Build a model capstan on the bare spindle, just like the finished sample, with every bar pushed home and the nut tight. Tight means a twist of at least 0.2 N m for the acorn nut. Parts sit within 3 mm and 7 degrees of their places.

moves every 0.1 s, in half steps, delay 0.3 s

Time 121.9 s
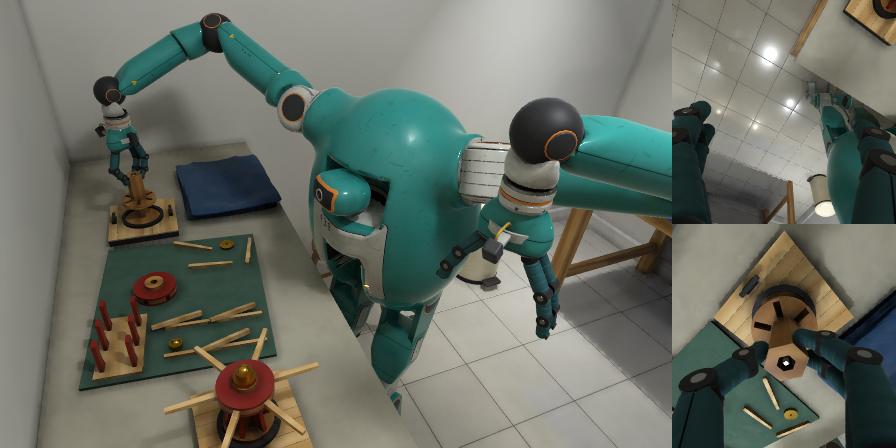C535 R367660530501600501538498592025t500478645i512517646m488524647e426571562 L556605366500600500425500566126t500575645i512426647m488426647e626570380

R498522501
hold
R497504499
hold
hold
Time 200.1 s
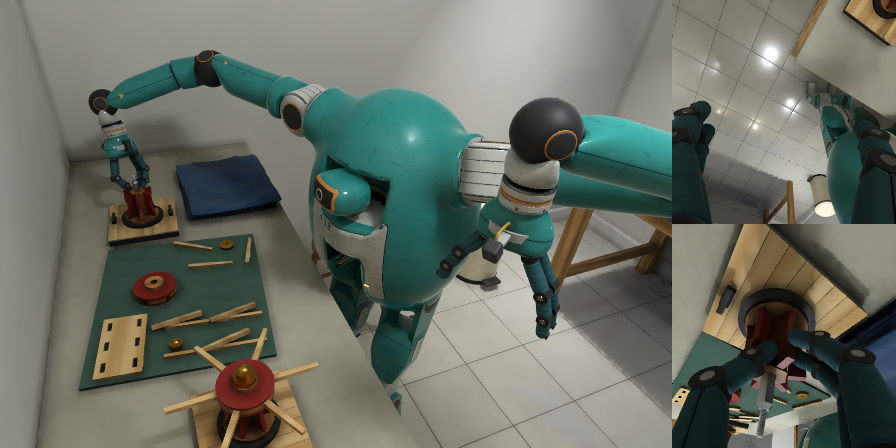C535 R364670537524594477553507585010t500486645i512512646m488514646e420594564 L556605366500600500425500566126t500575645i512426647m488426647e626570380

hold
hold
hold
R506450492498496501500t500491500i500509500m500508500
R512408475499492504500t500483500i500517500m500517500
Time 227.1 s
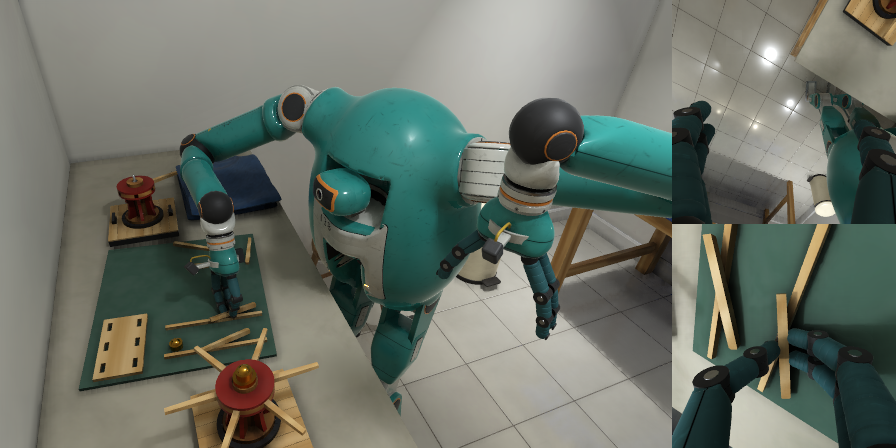C535 R447690440512593465441535573005t500489645i512511647m488511646e414638530 L556605366500600500425500566126t500575645i512426647m488426647e626570380

hold
R500488500
R500470500
R498436501
R493404504500502500500
R484392514502504499500
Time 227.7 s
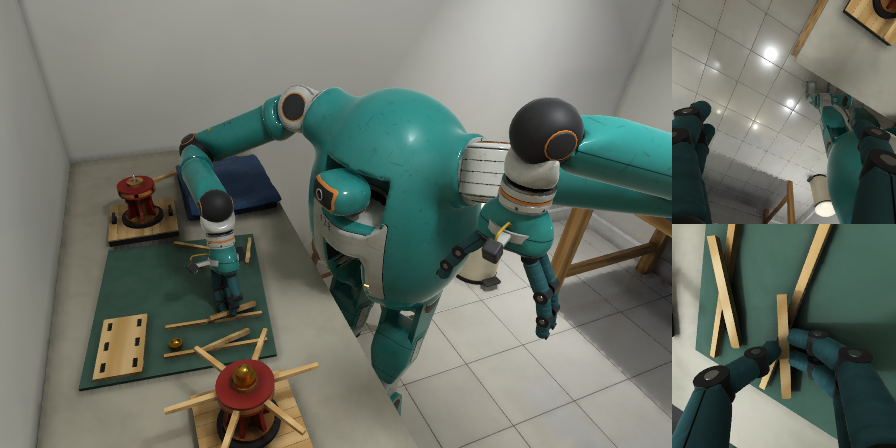C535 R447688440512593465441535573004t500489645i512510647m488511646e414638530 L556605366500600500425500566126t500575645i512426647m488426647e626570380

R473398526506504498500
R457412540508508497500
R441428552508512497500
R428448562509514497500
R422470569511516496500
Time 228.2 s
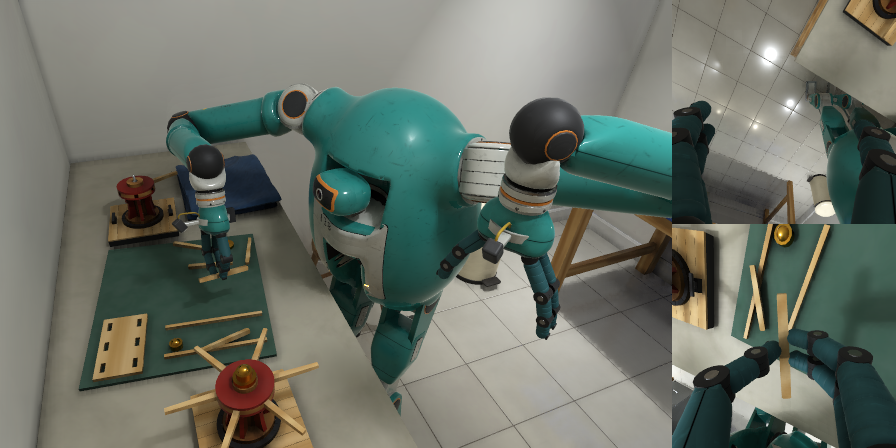C535 R442663444511594467444534576004t500489645i512510647m488511646e408623530 L556605366500600500425500566126t500575645i512426647m488426647e626569380

R417486573509518497500
R415496573509518497500
R415500573512516498500
R415500573512516498500
R415500573510518499500
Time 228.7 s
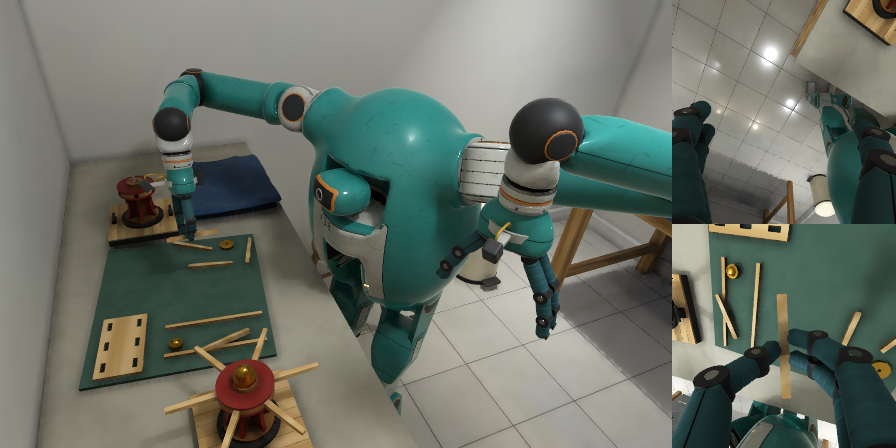C535 R421653462509596473458528586004t500489645i512510647m488511646e412602550 L556605366500600500425500566126t500575645i512426647m488426647e626570380

R415500573511518501500
R415500573511518501500
R415500573511518501500
R416500575511518501500
R414500576511520501500
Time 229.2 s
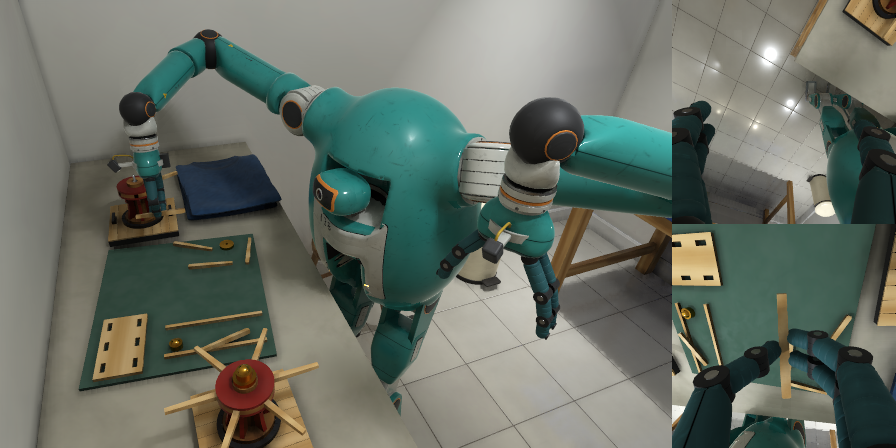C535 R398653483507598482473520594004t500489645i512510647m488511646e421581561 L556605367500600500425500566126t500575645i512426647m488426647e626570380

R416500575511520501500
R416502575511518501500
R416502575509518501500e484556508
R415502573510518503500e480560503
R413500574511518502500e474564492
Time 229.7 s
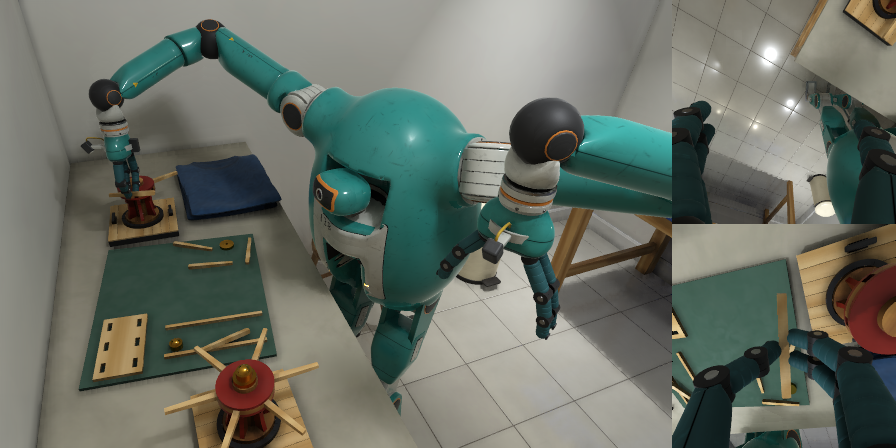C535 R374652503505599490490511599004t500489645i512510647m488511646e423574560 L556605366500600500425500566126t500575645i512426647m488426647e626570380

R413498574511518502500
R415506573511518502500
R418514570510518505500
R436546554508514504500
R459572535507510502500
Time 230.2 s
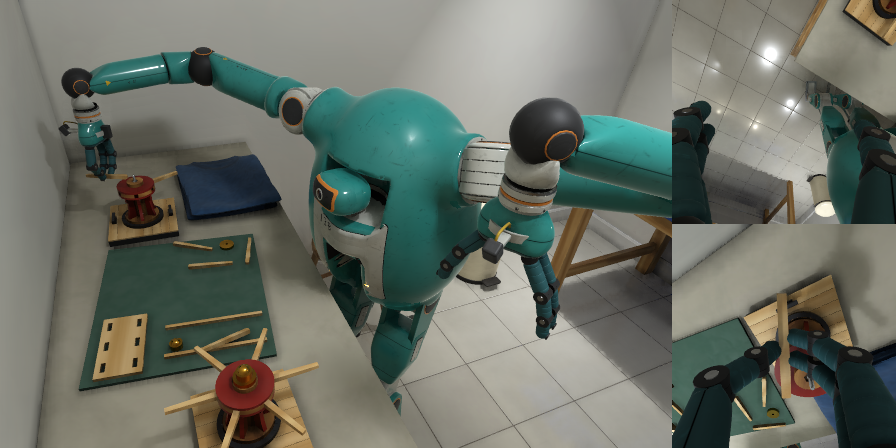C535 R350652524503600498508502600004t500489645i512510647m488511646e417591559 L556605366500600500425500566126t500575645i512426647m488426647e626569380

R478554516
R491520503
Rt500511495m500490496
hold
R502500499
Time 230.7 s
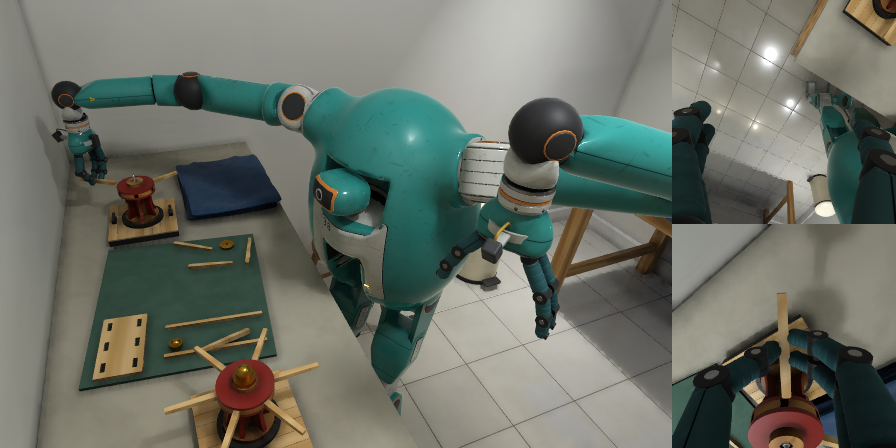C535 R338664535502600502517498598004t500489645i512510647m488511646e411604548 L556605366500600500425500566126t500575645i512426647m488426647e626570380

R509500497503502503500
R519500494
R523500492501500502500
R519500494
R511500496
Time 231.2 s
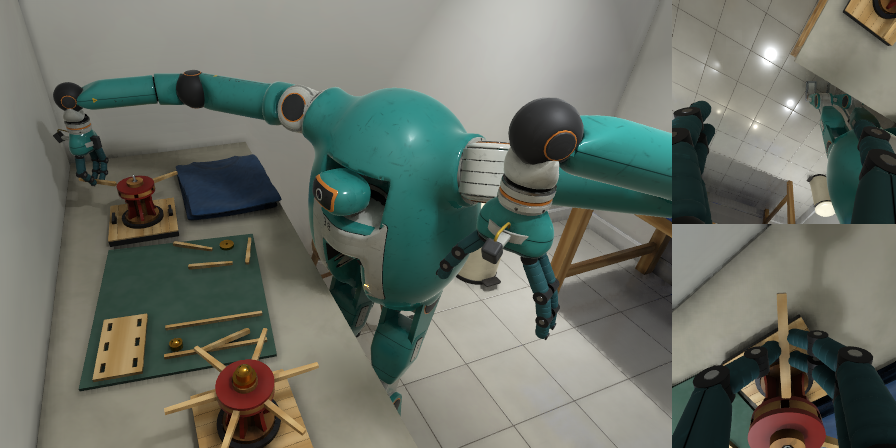C535 R339664535500600504518496598004t500489645i512510646m488511646e411603550 L556605366500600500425500566126t500575645i512426647m488426647e626570380

hold
hold
hold
R508500499
R518500496
R521498495
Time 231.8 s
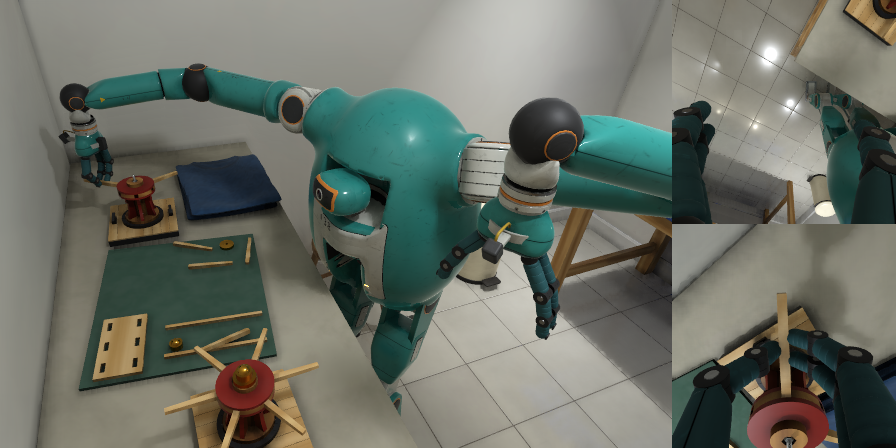C535 R342664534499600504518496598004t500489645i512510646m488511646e414600555 L556605366500600500425500566126t500575645i512426647m488426647e626570380

R521500495
R520500497
R520500495
R512498498
hold
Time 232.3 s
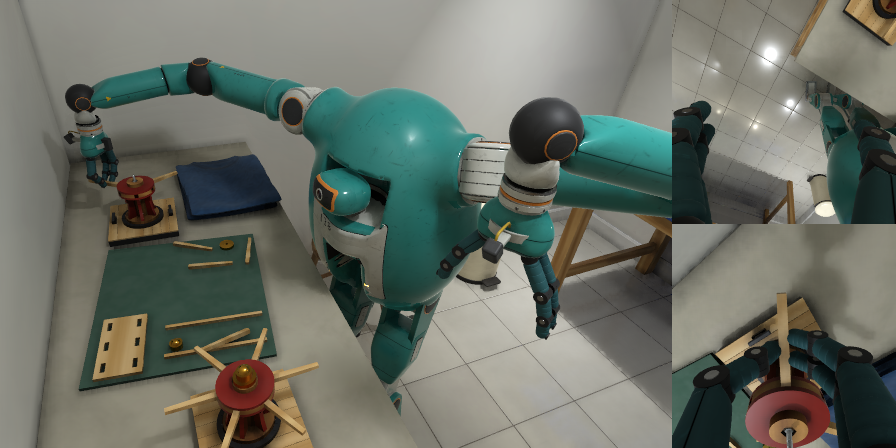C535 R347664533499600504518496598004t500489645i512510646m488511646e416597558 L556605366500600500425500566126t500575645i512426647m488426647e626569380

R502500499
hold
Rt500509496i500493497m500492496
Rt500503499i500497499m500497499
Rt500499500i500501500m500501500
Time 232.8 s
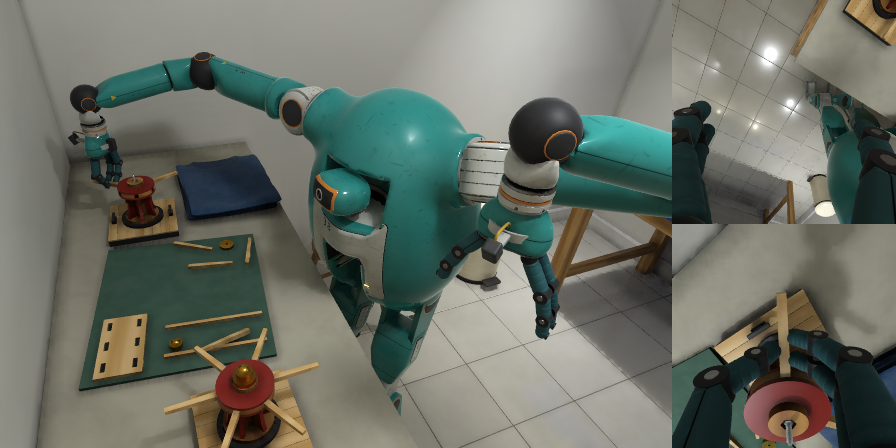C535 R349664532499600504518496598004t500489645i512510646m488511646e417594560 L556605366500600500425500566126t500575645i512426647m488426647e626570380

Rt500498500i500502500m500502500
Rt500497500i500504500m500503500
Rt500496500i500504500m500504500
Rt500495500i500505500m500505500
hold
hold
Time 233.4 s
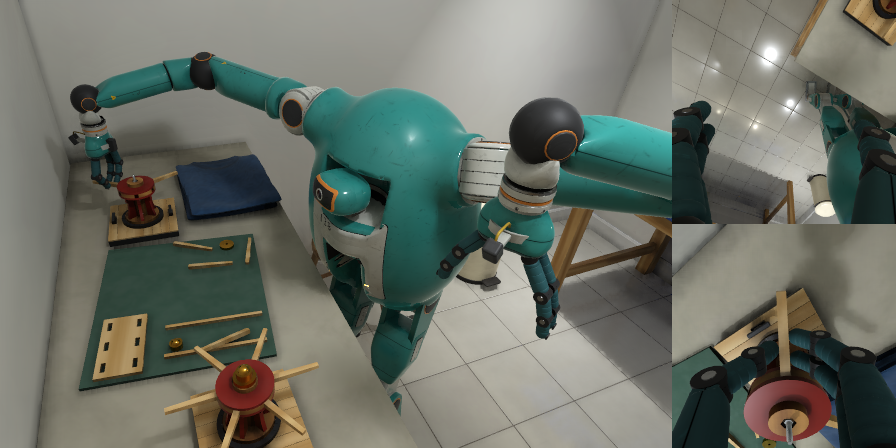C535 R350664532499600504518496598010t500486645i512513647m488513646e417594560 L556605366500600500425500566126t500575645i512426647m488426647e626570380

hold
Rt500499500
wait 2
R512458485500496500500
R527420468497492499500
R548428443495488498500
R567458422492484496500
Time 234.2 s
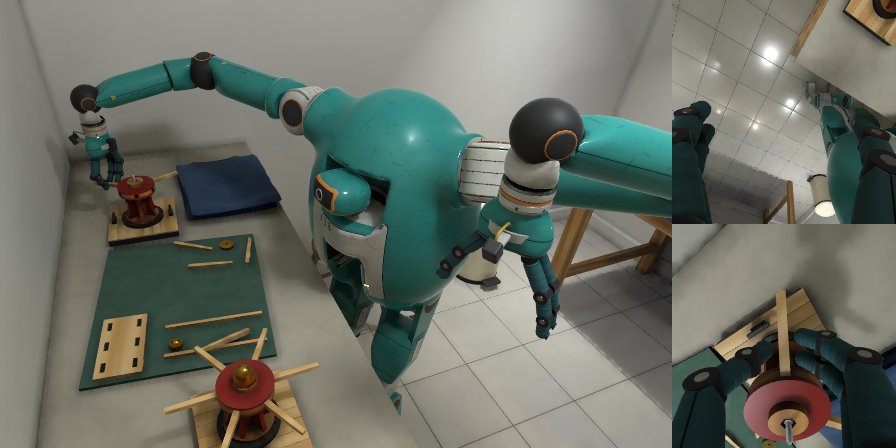C535 R349664532499600504518496598019t500481645i512517647m488518646e417594560 L556605366500600500425500566126t500575645i512426647m488426647e626570380

R574480414490482497500
R575490411490480497500
R577496410490480497500
R577498410490482497500
R575500411490482497500
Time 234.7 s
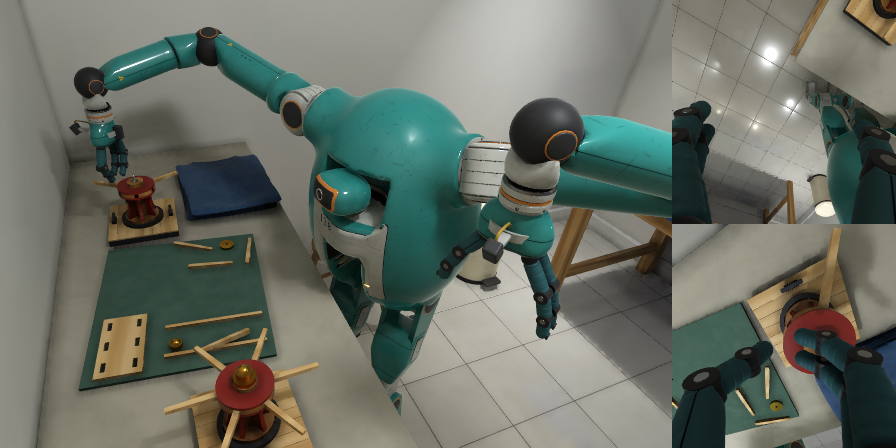C535 R364649516500600499505501600019t500481645i512517647m488518646e422577561 L556605366500600500425500566126t500575645i512426647m488426647e626569380

R575500411489480498500
R575500411489480499500
R575500411489482499500
R575502411489482499500
R575500411491480499500
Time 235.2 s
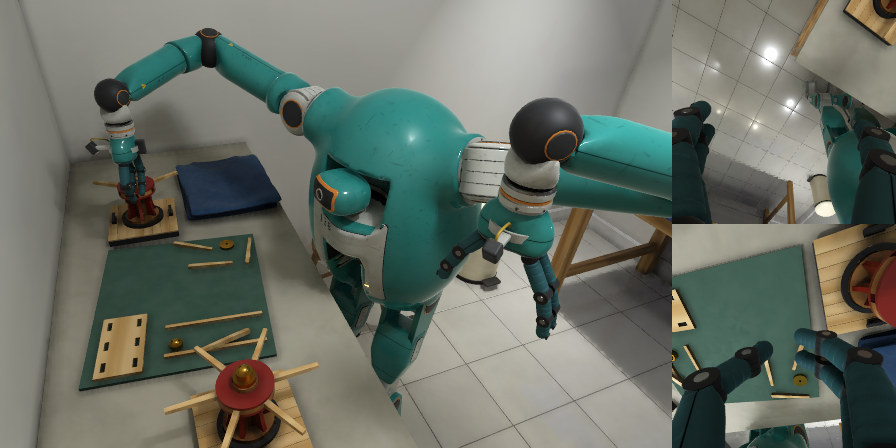C535 R385649491503600491487509599019t500481645i512517647m488518646e421581560 L556605366500600500425500566126t500575645i512426647m488426647e626569380

R576500413491480499500
R576500413489482499500
R577502410489482499500
R575502411490482501500
R575500411490480501500
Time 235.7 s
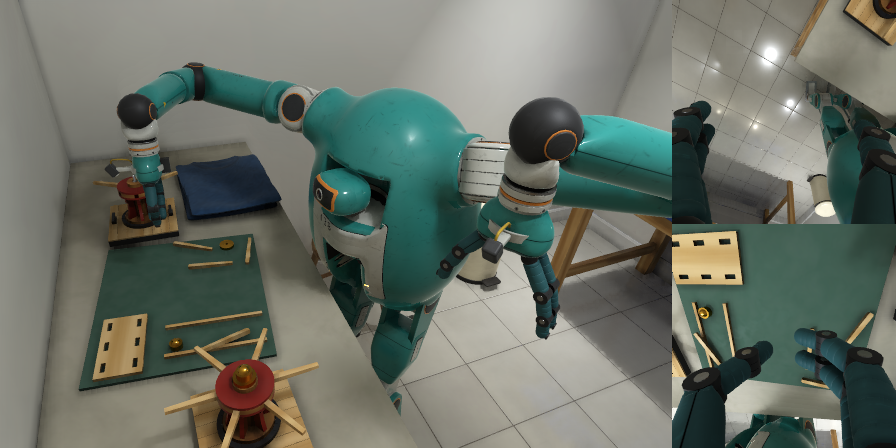C535 R406649466505598483469518593019t500481645i512517647m488518646e411600550 L556605366500600500425500566126t500575645i512426647m488426647e626569380

R575502411490480501500
R576510413490482501500
R573522416490484501500
R567542422490484501500
R559564431490486501500
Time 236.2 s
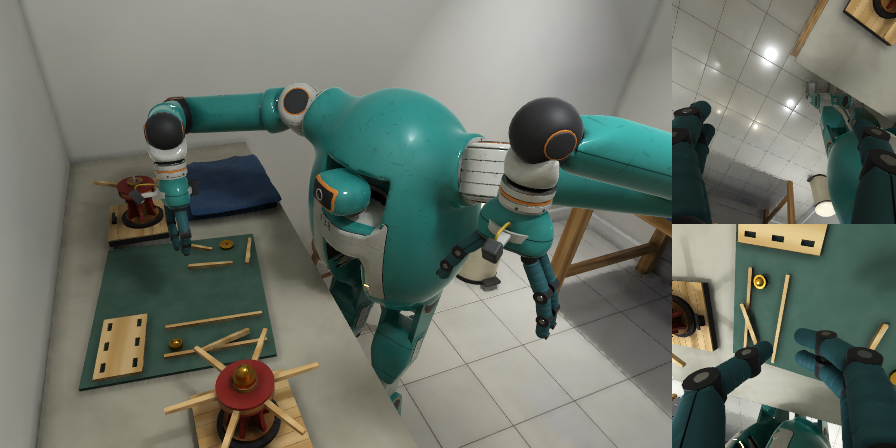C535 R427649441508597475452525584019t500481645i512517647m488518646e405614525 L556605366500600500425500566126t500575645i512426647m488426647e626569380

R545588447492490501500
R530604464494492502500
R515612482496496501500
R504608494
R500568500
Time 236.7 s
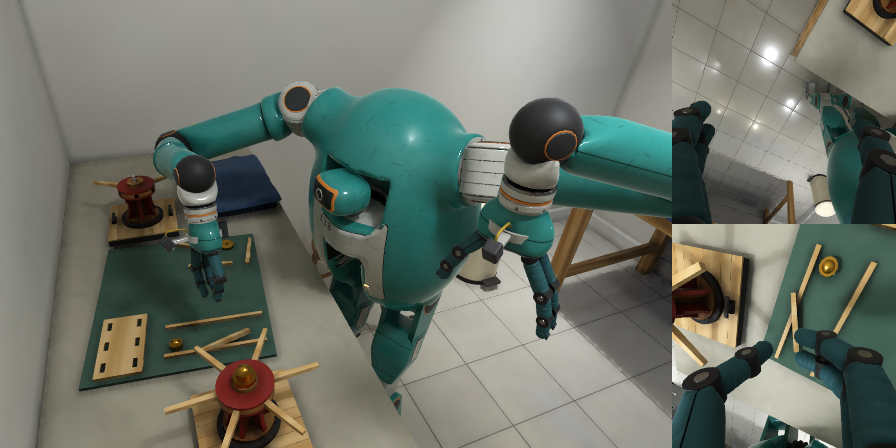C535 R445664421510595469441531575019t500481645i512517647m488518646e408627505 L556605366500600500425500566126t500575645i512426647m488426647e626569380

R500524500
hold
hold
R499522503
R497540503
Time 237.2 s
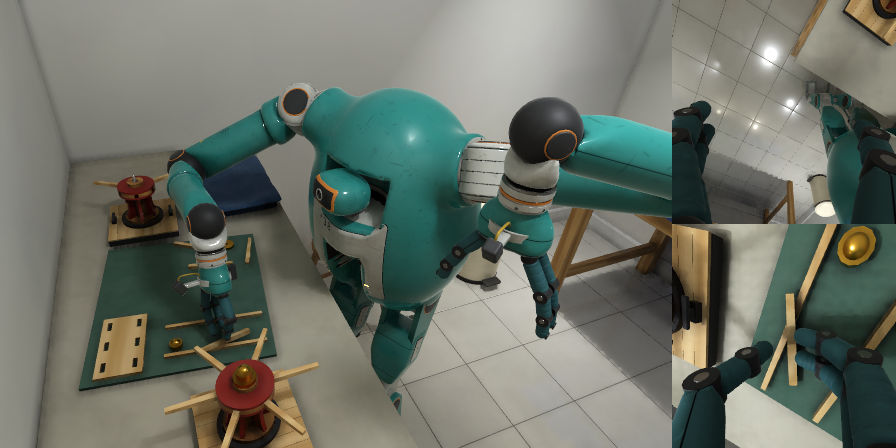C535 R447685419510594468439531573019t500481645i512517647m488518646e413638506 L556605367500600500425500566126t500575645i512426647m488426647e626570380

R499530503
hold
Rm500501501
hold
Rt500504500i500496500m500498501
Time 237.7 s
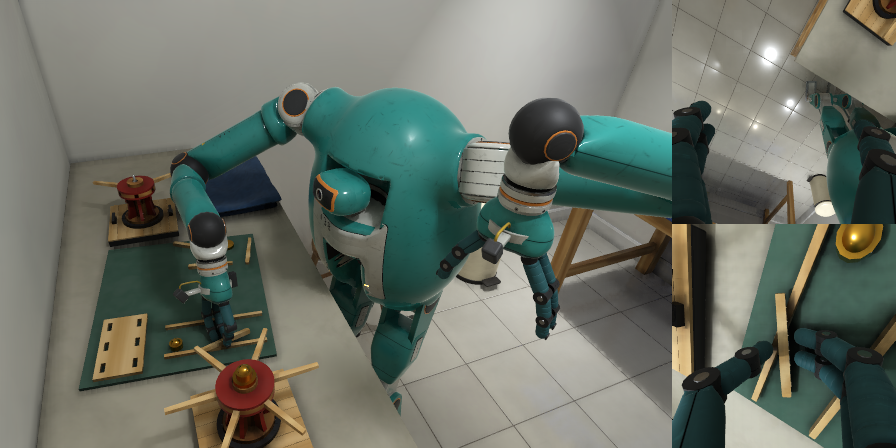C535 R447690419510594468440532573019t500481645i512517647m488517646e414640508 L556605366500600500425500566126t500575645i512426647m488426647e626570380

Rt500505500i500495500m500497501
Rt500505500i500495500m500497501
Rt500505500i500495500m500496501
Rt500505500i500495500m500496500
Rt500505500i500495500m500495500
Rt500501499i500499499m500499499
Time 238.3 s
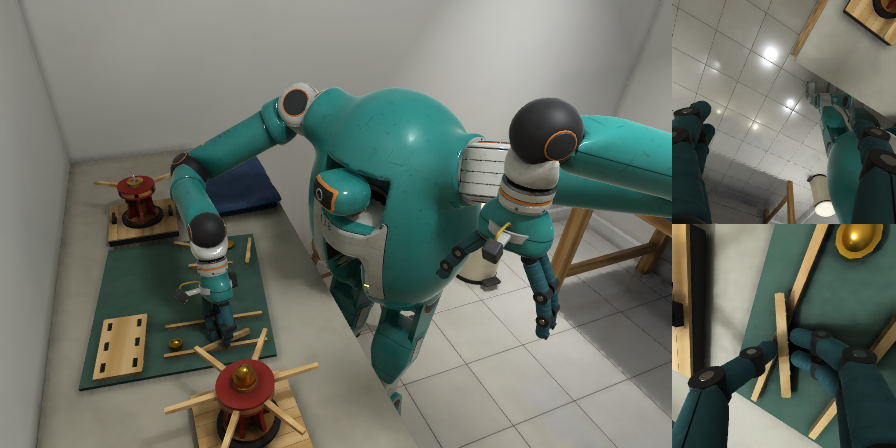C535 R447690419510594468439531573010t500486645i512513647m488513646e414640508 L556605366500600500425500566126t500575645i512426647m488426647e626570380

Rt500505497i500495498m500496498
Rt500510495i500492496m500492497
Rt500513494i500490496m500490496
hold
R500498500i500490496
R500488500
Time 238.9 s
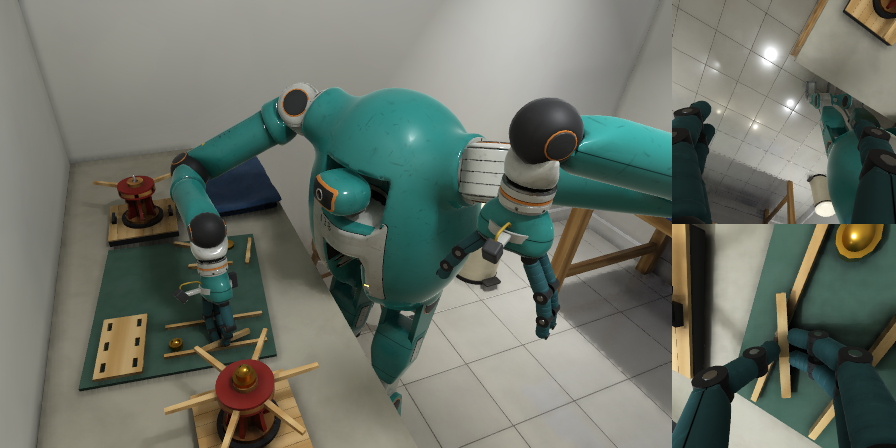C535 R447690419510594468439531573005t500488645i512511647m488511646e414641508 L556605366500600500425500566126t500575645i512426647m488426647e626570380

R500472500
R498434501
R497396503
R491382511501504497500
R486388526505510496500
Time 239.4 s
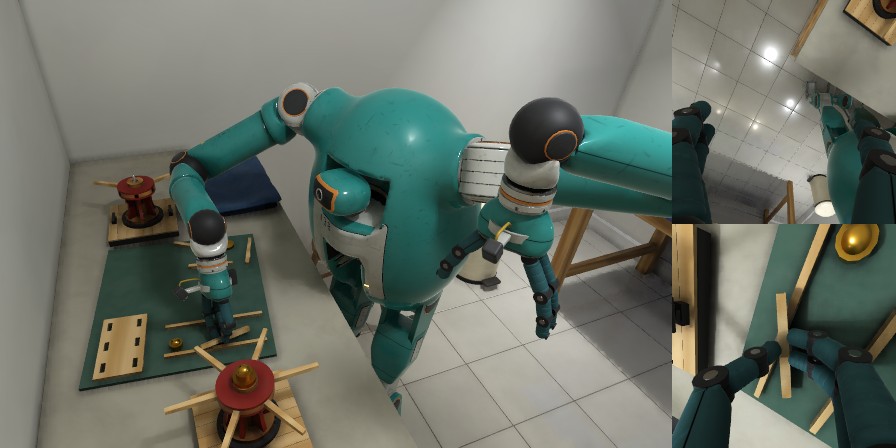C535 R447687419510594468440531573004t500489645i512510647m488511646e413639507 L556605366500600500425500566126t500575645i512426647m488426647e626570380

R472402548507516496500e479448524
R459418565508524493500
R447442581509530490500
R441464594509534490500
R437484600512536492500
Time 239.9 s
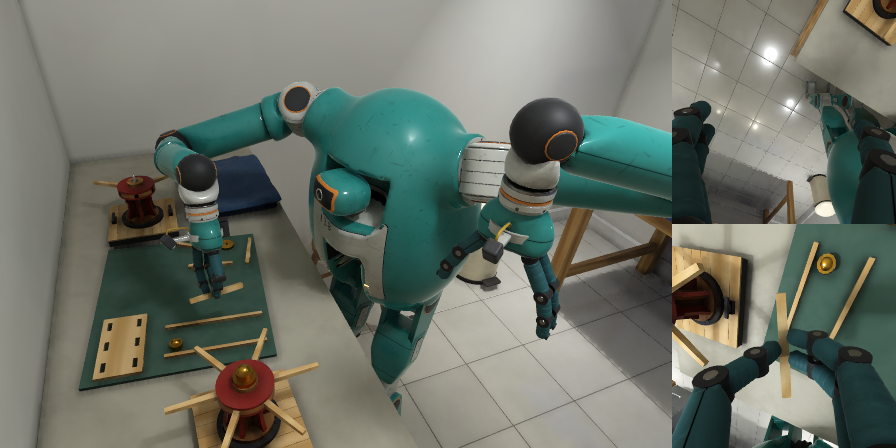C535 R443658425510595469446531578004t500489645i512510647m488511646e407625508 L556605366500600500425500566126t500575645i512426647m488426647e626570380

R435494600512538492500
R437498600512538492500
R439500599512538492500
R442500590510534492500
R447500581509532495500
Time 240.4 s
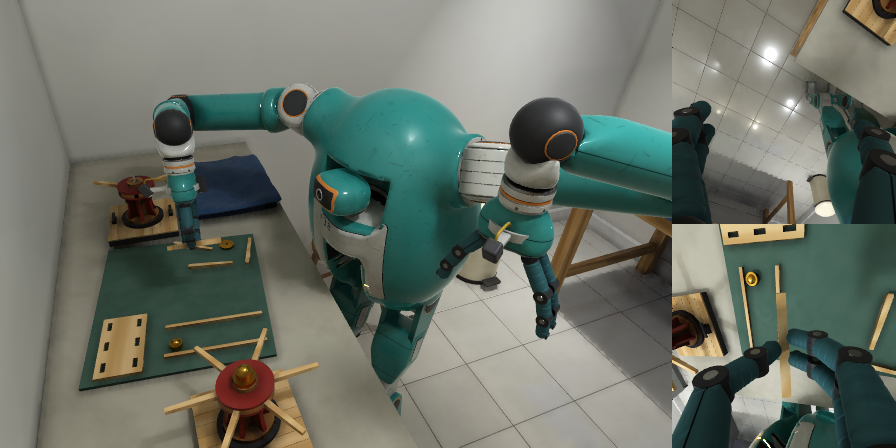C535 R427649451508596475477526594004t500489645i512510647m488511646e407612536 L556605366500600500425500566126t500575645i512426647m488426647e626570380

R454502570508528497500
R466500554506520498500
R474500543506516498500
R477500539506514498500e517512524
R476502540504514499500e511550526
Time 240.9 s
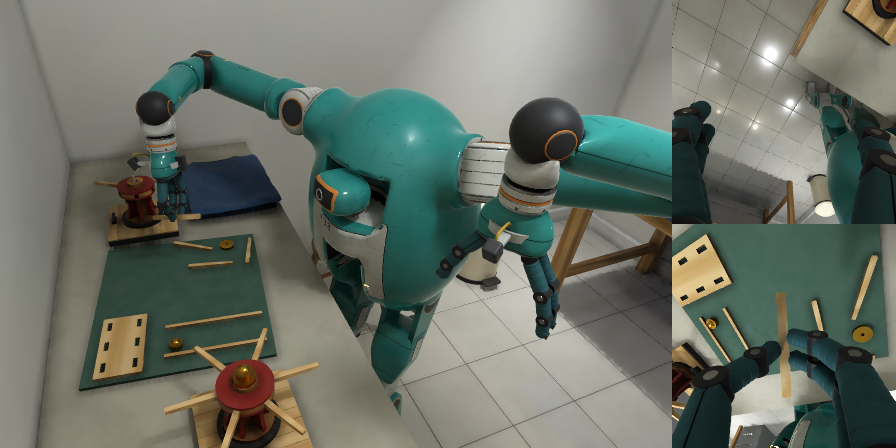C535 R411649475507598481509519598004t500489645i512510647m488511646e418591560 L556605367500600500425500566126t500575645i512426647m488426647e626570380

R466502550506520498500e517556532
R452500576508530497500e524554534
R441500594509536497500e533540542
R437500602511538496500e531524534
R435502602511540496500e526524527
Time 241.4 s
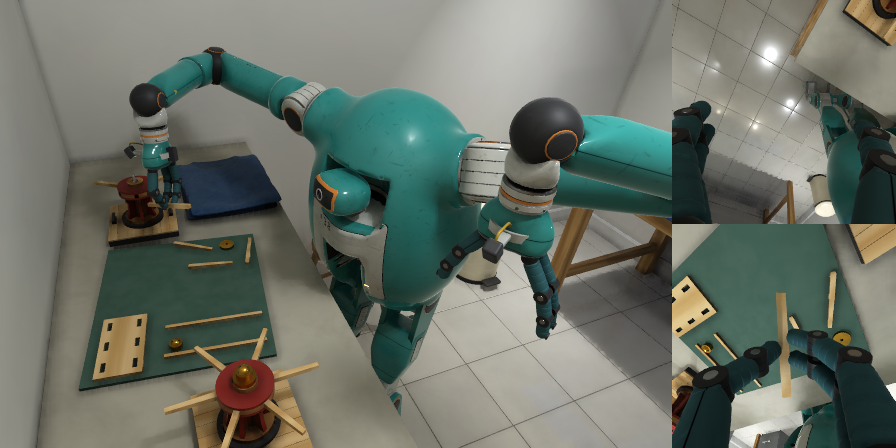C535 R403649487506598483525515596004t500489645i512510647m488511646e423594567 L556605366500600500425500566126t500575645i512426647m488426647e626569380

R435500600510540499500e522518522
R435500602510540499500
R435500600510540499500
R435502600510540499500
R435504600511538501500
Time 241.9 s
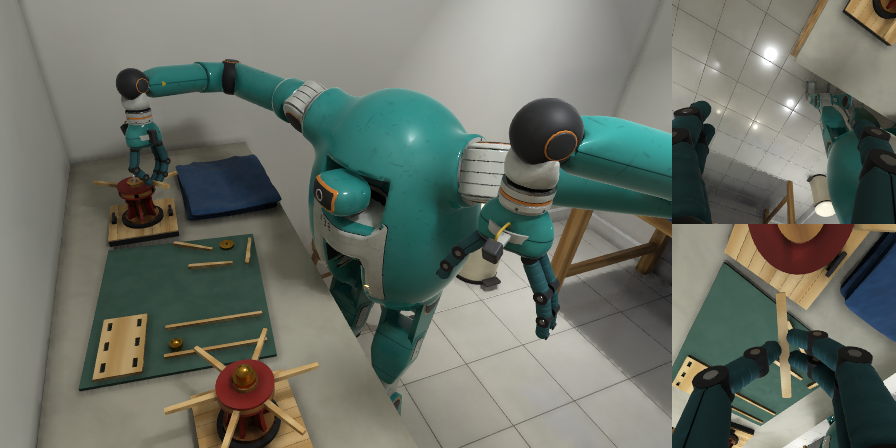C535 R386649514505599490558506581004t500489645i512510647m488511646e431603577 L556605366500600500425500566126t500575645i512426647m488426647e626570380

R435510600511538501500
R436522598509538501500
R441540588510536503500
R452568569508528504500
R467574545505518502500
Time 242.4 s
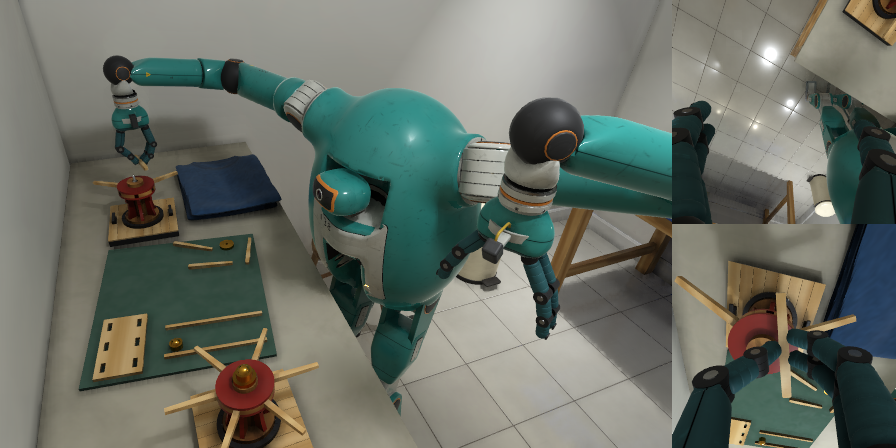C535 R369650542504600496584499554004t500489645i512510647m488511646e432602578 L556605366500600500425500566126t500575645i512426647m488426647e626570380

R484546520
R493512504503502503500
hold
Rt500511496m500490496
R499500498500500500500
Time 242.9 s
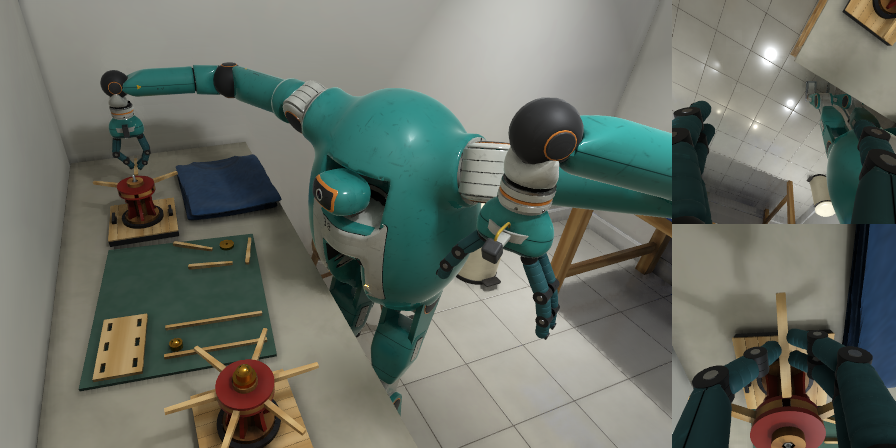C535 R358664558503600500594497534004t500489645i512510647m488511646e429605575 L556605366500600500425500566126t500575645i512426647m488426647e626570380

hold
R500500500
hold
hold
R503502490
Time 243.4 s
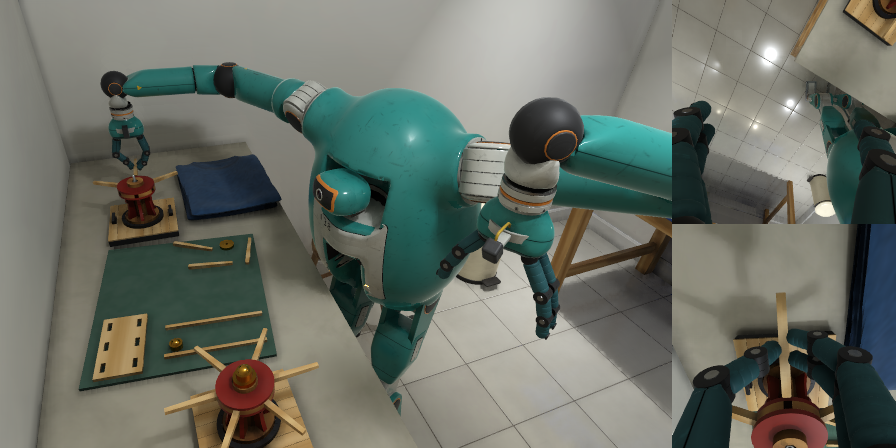C535 R358664558502600501594498534004t500489645i512510647m488511646e429605575 L556605366500600500425500566126t500575645i512426647m488426647e626570380

R508502480499498498500
R507502478
R506500481
R502500489
hold
R500500500
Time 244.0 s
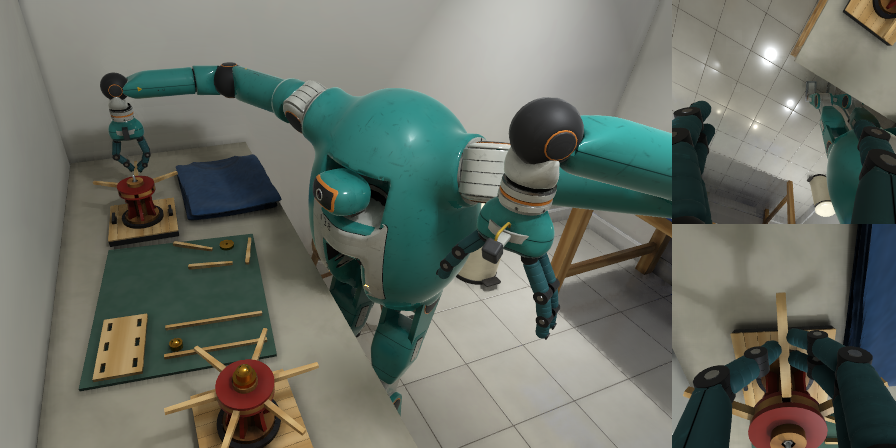C535 R359664555503600501594497535004t500489645i512510647m488511646e429605575 L556605366500600500425500566126t500575645i512426647m488426647e626570380

hold
R502500499
R503500490
R507500483500502500500
R508500480
R508500480
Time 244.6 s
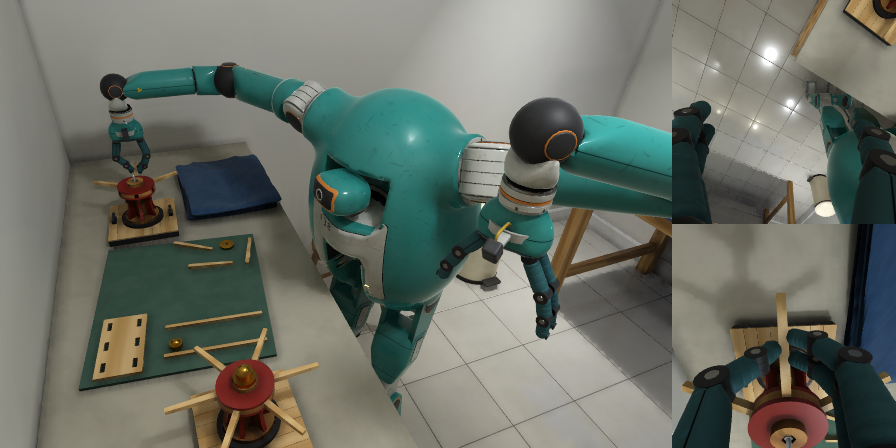C535 R360664554503600501594497535004t500489645i512510647m488511646e430605575 L556605366500600500425500566126t500575645i512426647m488426647e626570380

R506500481
R507500483
R504500488
hold
hold
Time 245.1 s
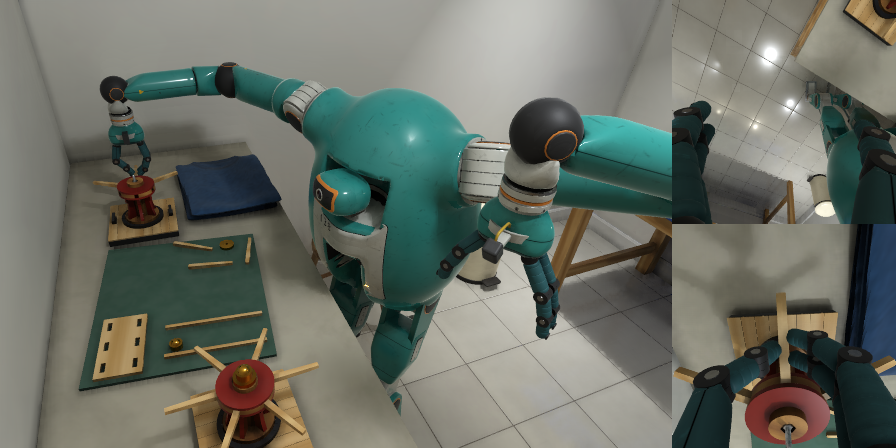C535 R361664548502600501594497534004t500489645i512510647m488511646e430605575 L556605366500600500425500566126t500575645i512426647m488426647e626570380

Rt500508497i500492497m500492497
Rt500503499i500497499m500497499
Rt500499500i500501500m500501500
Rt500498500i500502500m500502500
Rt500497500i500503500m500503500
Rt500496500i500504500m500504500
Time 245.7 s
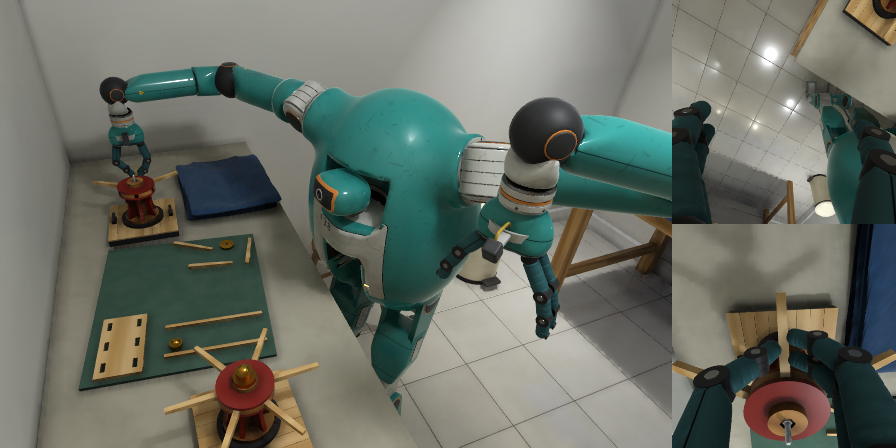C535 R362664547502600501594497534005t500488645i512511647m488511647e430604575 L556605367500600500425500566126t500575645i512426647m488426647e626570380

Rt500494500i500506500m500506500
hold
hold
hold
R500498500
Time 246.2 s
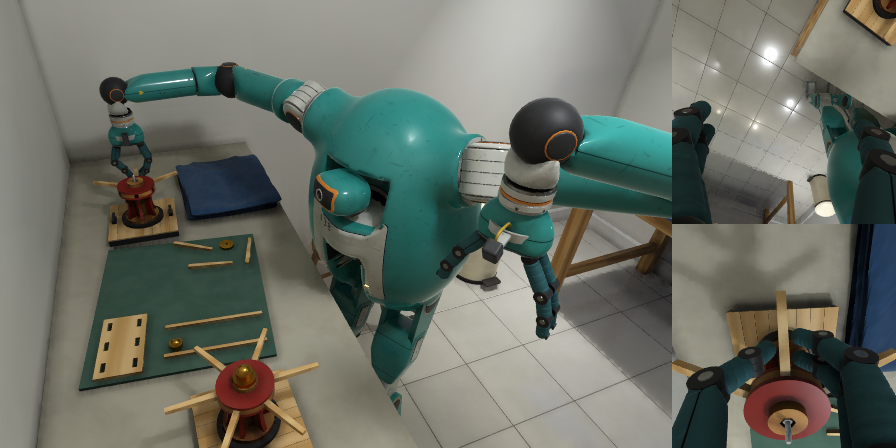C535 R362664547503600501594497534016t500483646i512516647m488516647e430605575 L556605366500600500425500566126t500575645i512426647m488426647e626570380

R500486500
R500474500
R500480500
hold
hold
Ri500501500
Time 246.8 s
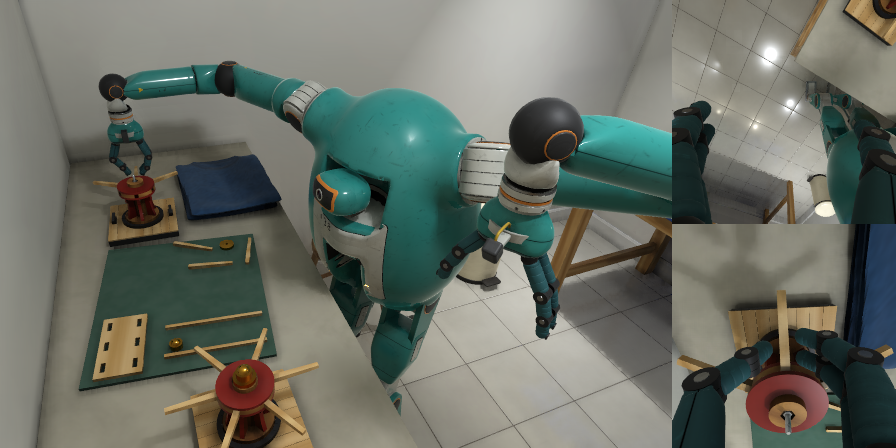C535 R362661547502600501594498534021t500481646i512518647m488519647e430603575 L556605366500600500425500566126t500575645i512426647m488426647e626570380

Rt500492502i500508502m500508502
Rt500477505i500526505m500526505
Rt500455503i500539503m500539503
Rt500455499i500547498m500547498
Rt500464495i500535495m500535495
Rt500481495
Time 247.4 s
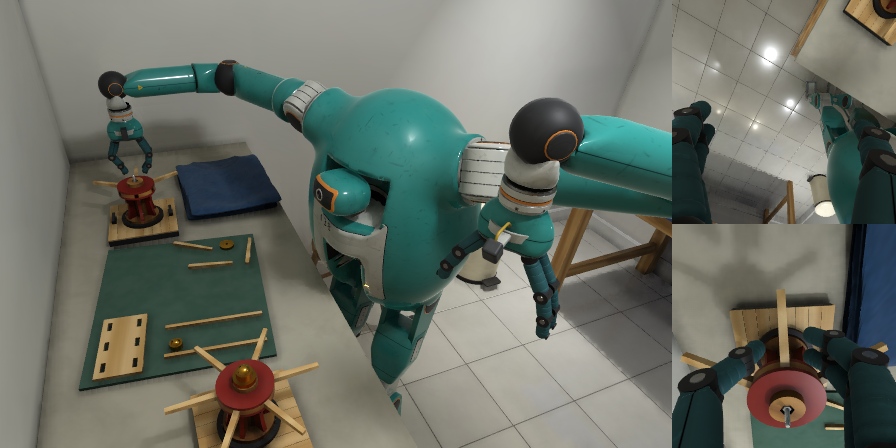C535 R362661547503600501594497534047t500468649i512532651m488532651e430603575 L556605366500600500425500566126t500575645i512426647m488426647e626570380

Rt500491497
hold
R503494497500494500500t500504500i500497500m500496500
R512468479500466500500t500512500i500489500m500488500
R524444458498434501500t500512500i500489500
